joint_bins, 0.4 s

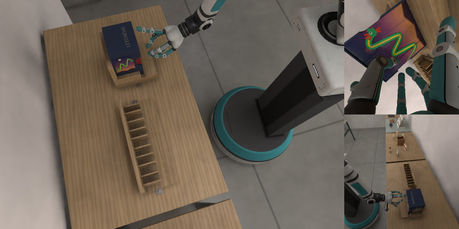R joints 25 57 106 -45 -55 -77, 714 -150 168, 90 21 -39, -23 97 0, 28, tips 0 -24 149, 108 -35 133, 11 15 147, -14 19 149, -111 -36 131. Torso joints 880. Base. Camera 724 473 1039, -6 -34 -94, -99 14 2

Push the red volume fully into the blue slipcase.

147 109 164 125 117 116 88 128 118 127 128 128 128 134 137 128 123 135 128 128 128 128 128 128 128 128
